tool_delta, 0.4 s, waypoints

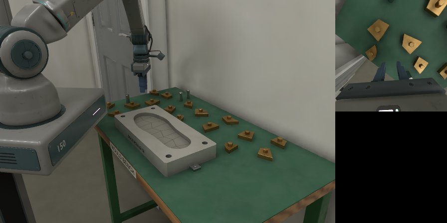R -121 401 1178, -1 100 0, -18 0 -98, 30. Base. Camera 1231, -2 40 92, 100 4 0

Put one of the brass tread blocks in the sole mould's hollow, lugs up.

R529447501500500458500 B500500500
